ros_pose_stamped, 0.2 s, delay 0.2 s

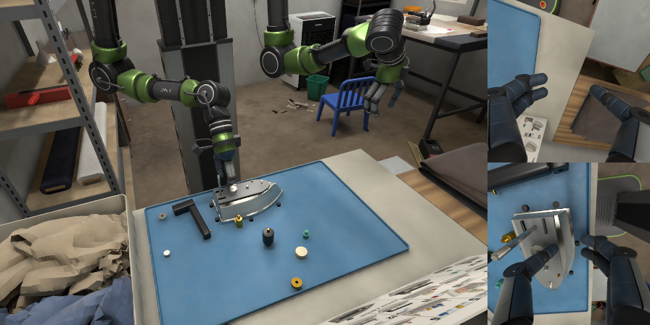R 331 -49 881, -1 0 -100, -100 1 1, 33, tips 0 -24 145, 12 26 146, -12 26 146. L 380 421 1019, 0 0 -100, -20 98 0, 60, tips 0 39 137, 12 -38 138, -12 -38 138. Base. Camera 975 -219 1419, -76 26 -59, 36 93 -4
right_pose: {position: {x: 0.3306, y: -0.0494, z: 0.8806}, orientation: {x: 0.702, y: -0.712, z: -0.001, w: 0.004}}
right_gripper: {position: 0.0331}
right_thumb: {thumb_x: 0.0000, thumb_y: -0.0244, thumb_z: 0.1450}
right_index: {index_x: 0.0115, index_y: 0.0257, index_z: 0.1463}
right_middle: {middle_x: -0.0115, middle_y: 0.0258, middle_z: 0.1465}
left_pose: {position: {x: 0.3799, y: 0.4210, z: 1.0188}, orientation: {x: 0.101, y: -0.995, z: 0.000, w: 0.000}}
left_gripper: {position: 0.0598}
left_thumb: {thumb_x: 0.0000, thumb_y: 0.0391, thumb_z: 0.1367}
left_index: {index_x: 0.0115, index_y: -0.0379, index_z: 0.1380}
left_middle: {middle_x: -0.0115, middle_y: -0.0379, middle_z: 0.1380}
base: {forward: 0.0000, left: 0.0000, turn_left: 0.000}

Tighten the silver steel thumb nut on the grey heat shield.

right_pose: {position: {x: 0.3350, y: -0.0365, z: 0.8803}, orientation: {x: 0.703, y: -0.711, z: -0.001, w: 0.004}}
right_gripper: {position: 0.0382}
right_thumb: {thumb_x: 0.0000, thumb_y: -0.0302, thumb_z: 0.1461}
right_middle: {middle_x: -0.0115, middle_y: 0.0255, middle_z: 0.1466}
left_pose: {position: {x: 0.3801, y: 0.4212, z: 1.0186}, orientation: {x: 0.101, y: -0.995, z: 0.001, w: 0.000}}
left_gripper: {position: 0.0596}
left_thumb: {thumb_x: 0.0000, thumb_y: 0.0392, thumb_z: 0.1368}
left_index: {index_x: 0.0115, index_y: -0.0373, index_z: 0.1376}
left_middle: {middle_x: -0.0115, middle_y: -0.0373, middle_z: 0.1377}
base: {forward: 0.0001, left: -0.0001, turn_left: 0.000}
